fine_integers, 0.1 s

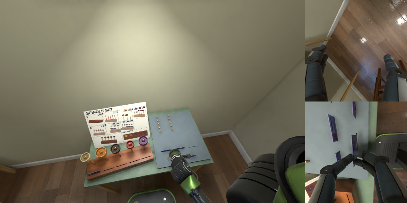R 324 -188 877, 20 -13 -97, -98 -4 -20, 0, tips 0 -12 146, 12 2 142, -12 2 142. L 112 749 826, 30 29 -91, -71 -57 -42, 126, tips 0 75 145, 12 -74 147, -12 -74 147. Base. Head -9 49. Camera 108 -10 1717, 65 -10 -75, -15 -99 0
32430,-18766,87740,-21996,21444,-3745,0,0,-1211,14592,1152,180,14223,-1152,160,14226,11160,74903,82647,-24693,11667,-2110,12610,0,7518,14543,1151,-7408,14653,-1151,-7408,14653,0,0,0,-1518,8500

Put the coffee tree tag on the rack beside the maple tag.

31813,-14112,89645,-22144,21267,-3738,0,0,-346,14228,1152,-288,14012,-1152,-290,14031,11162,74910,82642,-24699,11669,-2112,12610,0,7518,14543,1152,-7410,14652,-1152,-7410,14652,2,0,0,-1525,8500
